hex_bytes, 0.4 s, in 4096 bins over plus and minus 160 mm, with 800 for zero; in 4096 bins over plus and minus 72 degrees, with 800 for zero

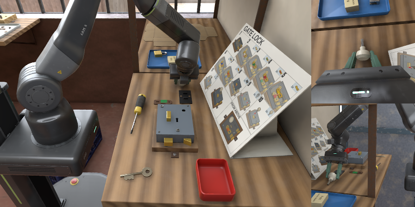R 108 515 848, 1 81 59, 100 0 -3, 41. Camera 537, -1 60 80, 100 1 0

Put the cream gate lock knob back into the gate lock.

80E7FD6EF8017AB802FCF
